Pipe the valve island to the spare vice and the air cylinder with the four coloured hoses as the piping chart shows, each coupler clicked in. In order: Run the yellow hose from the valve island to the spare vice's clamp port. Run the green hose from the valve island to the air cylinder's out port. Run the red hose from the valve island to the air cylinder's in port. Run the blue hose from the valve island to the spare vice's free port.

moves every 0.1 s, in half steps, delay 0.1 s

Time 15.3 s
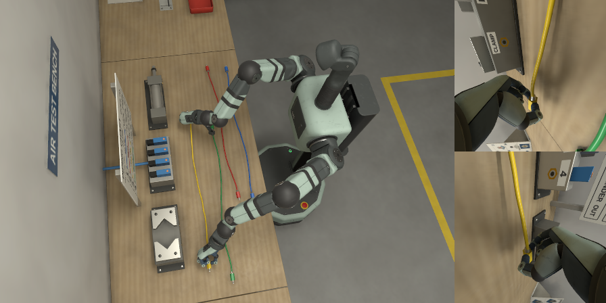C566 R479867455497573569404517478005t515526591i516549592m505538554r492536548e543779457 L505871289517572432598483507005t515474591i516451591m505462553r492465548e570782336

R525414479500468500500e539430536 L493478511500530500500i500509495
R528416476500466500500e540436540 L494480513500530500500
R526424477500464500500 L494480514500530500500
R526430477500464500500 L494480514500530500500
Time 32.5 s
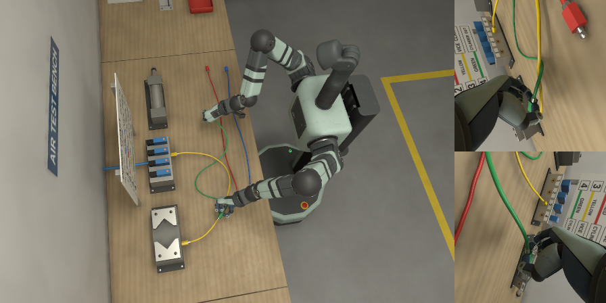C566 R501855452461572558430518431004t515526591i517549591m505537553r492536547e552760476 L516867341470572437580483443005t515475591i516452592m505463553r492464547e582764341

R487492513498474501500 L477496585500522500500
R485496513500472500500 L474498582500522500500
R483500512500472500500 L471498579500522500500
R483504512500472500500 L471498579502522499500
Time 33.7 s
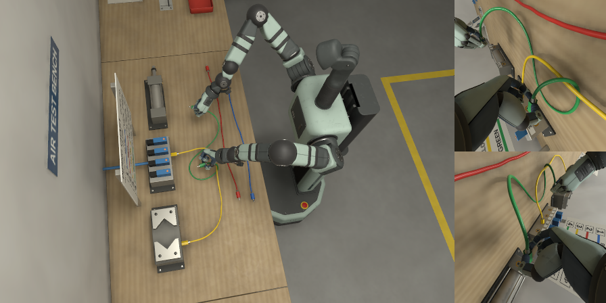C566 R487856459435573523484516403004t515526590i517549591m505537553r492536547e551771517 L497866396444572459542482411005t514475591i515452592m505463553r492464547e565766366

R468506510501472502500 L464498572503520501500i504518487e475524527
R458508505500474500500 L459498563501518502500e476526529
R451510503500476500500 L454496555500518500500e477528526
R449510499500482500500 L451494545500516500500e478530522
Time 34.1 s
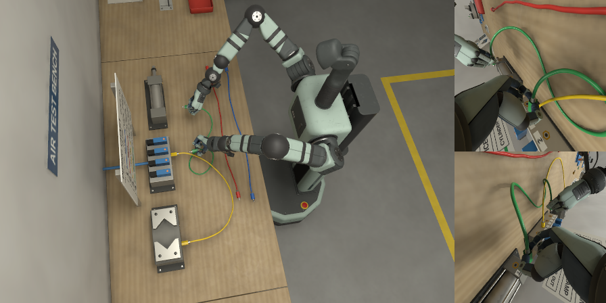C566 R478859461432572510504517401004t515526590i517549591m505537553r492536547e550776521 L488866412438572468528482406005t515474591i515452592m505463553r492464547e560771374

R454508494500486500500 L448496535501514502500
R460506492500490500500 L448496527503510501500
R465506495500494500500 L450496520502508499500
R475502495501496502500 L463496514500508500500
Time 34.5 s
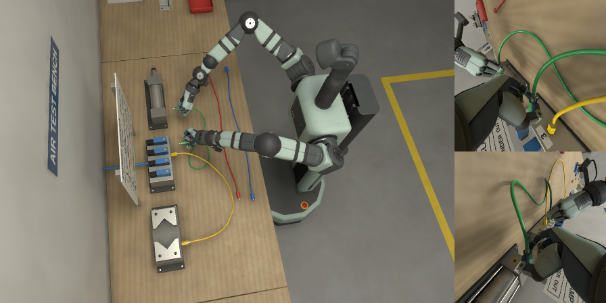C566 R467861460431573503513517402004t515526590i517549591m505537553r492536547e544781518 L476865420436572475519483403005t516474591i516452592m505463553r492464547e555777378

R489500497501496502500 L477496507
R497498499 L490498503501502502500
R501498497 Lt501480487i504517488
Rt502510495 L502498499t501482489i503515490
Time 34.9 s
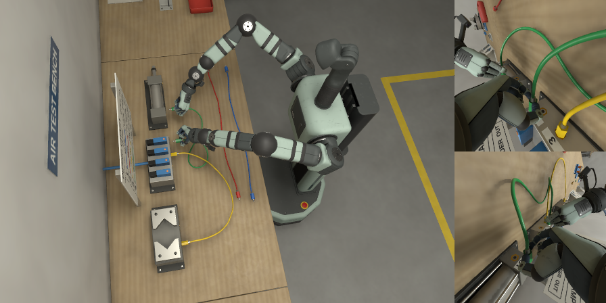C566 R464861460431572501516517403004t515526590i517549591m505537553r492536547e542783516 L471865422435572477515482403005t516474591i515452592m505463553r492464547e553781380

Lt500487492i502511493m500499499
Lt500490494i502509496
Li501509495
hold
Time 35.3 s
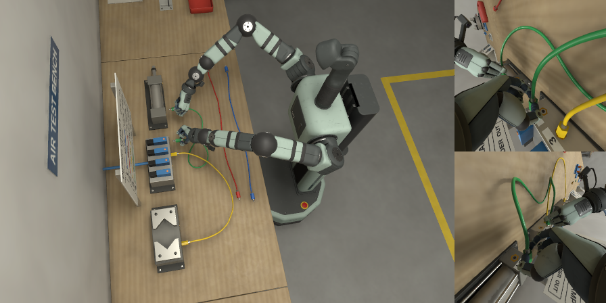C566 R464861460431572501516517403004t516526591i517549591m505537553r492536547e542783515 L470865422435572477515483403005t515474591i518451592m505462552r492464547e553781380

hold
R503496497 L503498497
L503500495
L503500495
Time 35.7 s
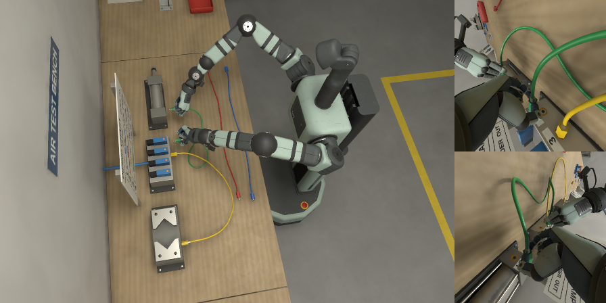C566 R464861460431572501516517403004t516526591i517549591m505537553r492536547e542783515 L471865422435572477515483403005t515474590i517451592m505462552r492464547e553781380

R503498497 L503498497
hold
hold
hold
R501516497 L499510498
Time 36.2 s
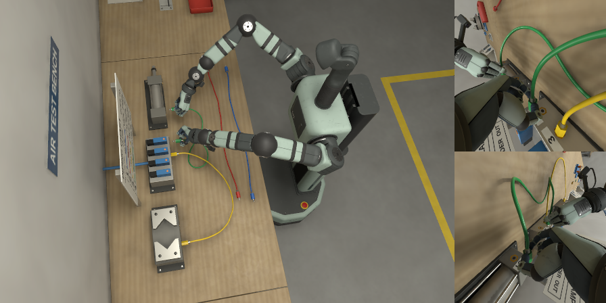C566 R464861459431572501516517403004t516526591i517549591m505537553r492536547e542783515 L471865422435572477515483403005t515474590i517451592m505462552r492464547e553781380

R499532496502500499500 L497522497
R497540497 L497526497
R496536495 L497522497
R499524496 L497516499
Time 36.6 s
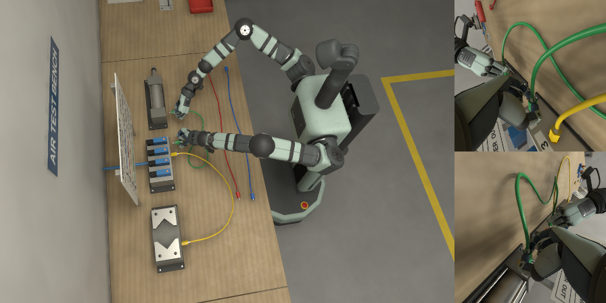C566 R464868459431572502516518403004t516526591i517549591m505537553r492536547e540786514 L470870421435572477515483403005t515474590i517451592m505462552r492464547e552784380

R502512499 L499506498
R502504499 L501502497
L503500497500498500500
hold
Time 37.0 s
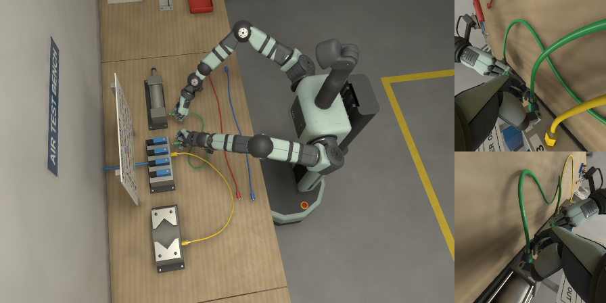C566 R463871459431572502516517403004t516526591i517549591m505537553r492536547e538789513 L469872421435572477516483403005t515474590i517451592m505462552r492464547e551787381

Ri500492496
R504498499
hold
hold
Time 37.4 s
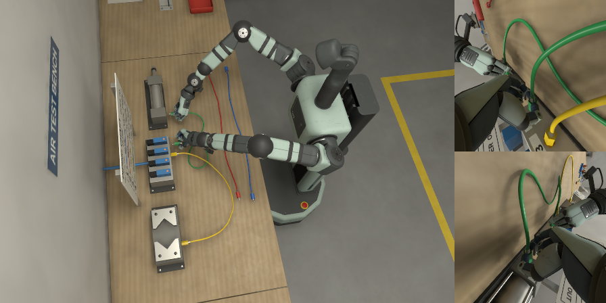C566 R463871459431572502516517403004t516526591i516549591m505537553r492536547e538789513 L469872421435572476516482403005t515474590i517451592m505462552r492464547e551786381

R497498499 L499498498
R494498496 L495500497
R494498496 L495502497
R493498498 L495500497
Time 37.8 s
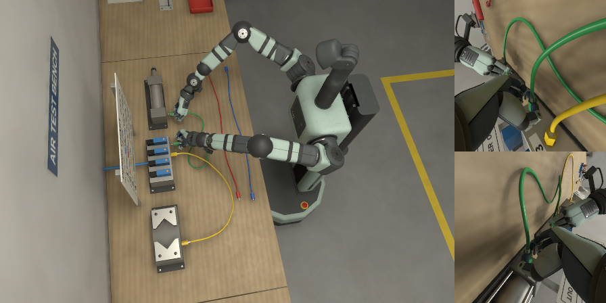C566 R462871458431572502516517403005t516526591i516549591m505537553r492536547e538789512 L468872421435572476516482403005t515474590i517451592m505462552r492464547e550787381

R493498498 L495498497
R495498497 L493498498
R497498497 L495498497
R497498497 L497498497
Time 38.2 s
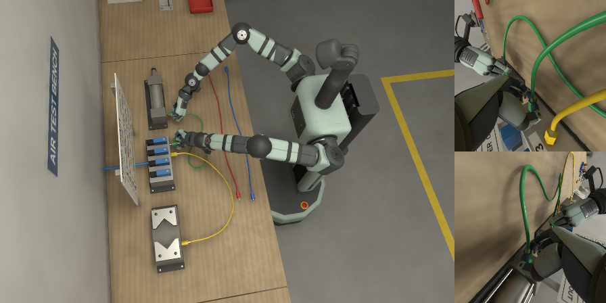C566 R460871458431572502516517403004t516526591i516549591m505537553r492536547e537790511 L466872421435572476516482403005t515474590i517451592m505462552r492464547e550788381

L497498499t502489495i501511494m500500501
R497498499 L496498499t502487494i501513492
Lt502485492i501514490
Rt501511495i501491496 Lt502483491i501516489
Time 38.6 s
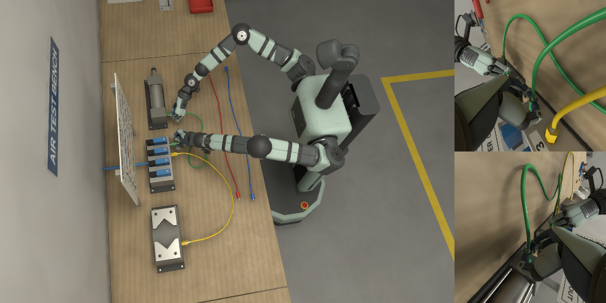C566 R460871458431572502516517403004t516526590i516549591m505537553r492536547e537790510 L466872421435572476516482403005t516474590i518452592m505462553r492464547e550789382

Rt501513493i502489494 Lt502481489i502518487
Rt501515492i502487493 Lt502479488i503519486
Rt500513493
Rt500510495i497490494r500501499 Lt502479487
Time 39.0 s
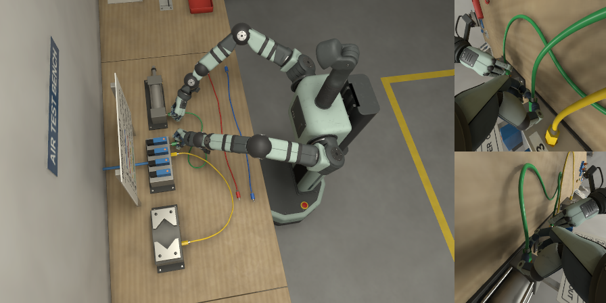C566 R459871458431572502516517403004t516527590i518549592m505537553r492536547e537790510 L465872421435572476516482403005t516474591i515452592m505462553r492464547e550789382

Rt501512493i501488493r500501500
Rt502515492i503487492
Rt501518490i503484490
R497500499t501514493i501487493 L494498496
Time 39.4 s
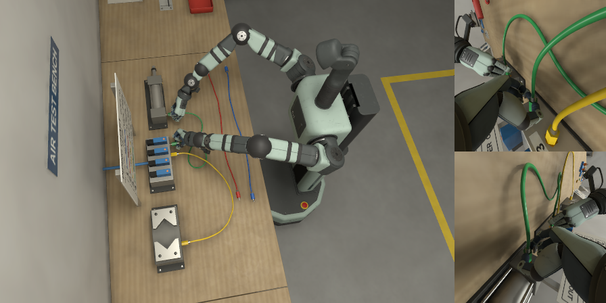C566 R459871458431572502516517403004t516527590i516550592m505537553r492537547e537790510 L465872421435572476516482403005t517474591i515452592m505462553r492464547e550789382

R493500498i502488493 L490498495
R489498497t501516491i503486491 L488496495
R485498499t501518490i503484490 L488498495
R487498498t501519489i503482488 L486498494
